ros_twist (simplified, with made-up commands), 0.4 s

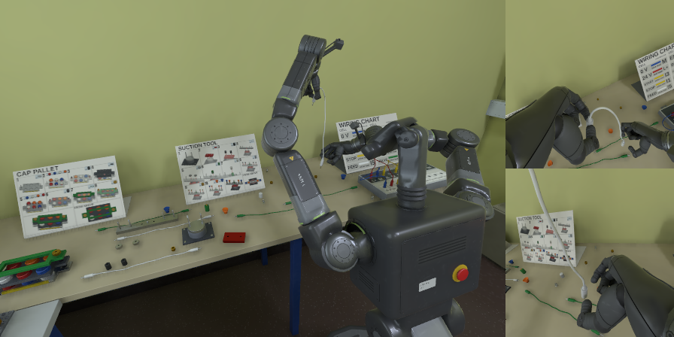R 529 -17 1008, 0 74 -68, 100 -1 -1, 19, tips 17 23 106, 17 71 108, 7 44 74, -10 40 66, -22 39 59. L 529 43 1280, 0 -31 -95, -100 1 0, 2, tips 17 -34 107, 18 -56 108, 7 -45 63, -10 -43 56, -22 -42 51. Base. Camera -324 523 1496, 86 -22 -46, -28 -96 -6

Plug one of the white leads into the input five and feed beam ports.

right_twist: {linear: {x: 0.001, y: -0.009, z: -0.028}, angular: {x: -0.02, y: -0.02, z: 0.00}}
right_gripper: {position: 0.019}
right_thumb: {thumb_x: 0.000, thumb_y: 0.000, thumb_z: 0.000}
right_index: {index_x: 0.000, index_y: 0.000, index_z: 0.000}
right_middle: {middle_x: 0.000, middle_y: 0.000, middle_z: 0.000}
right_ring: {ring_x: 0.000, ring_y: 0.000, ring_z: 0.000}
right_little: {little_x: 0.000, little_y: 0.000, little_z: 0.000}
left_twist: {linear: {x: 0.000, y: 0.000, z: 0.000}, angular: {x: 0.00, y: 0.00, z: 0.00}}
left_gripper: {position: 0.000}
left_thumb: {thumb_x: 0.000, thumb_y: 0.000, thumb_z: 0.000}
left_index: {index_x: 0.000, index_y: 0.000, index_z: 0.000}
left_middle: {middle_x: 0.000, middle_y: 0.000, middle_z: 0.000}
left_ring: {ring_x: 0.000, ring_y: 0.000, ring_z: 0.000}
left_little: {little_x: 0.000, little_y: 0.000, little_z: 0.000}
cmd_vel: {linear: {x: 0.000, y: 0.000}, angular: {z: 0.000}}
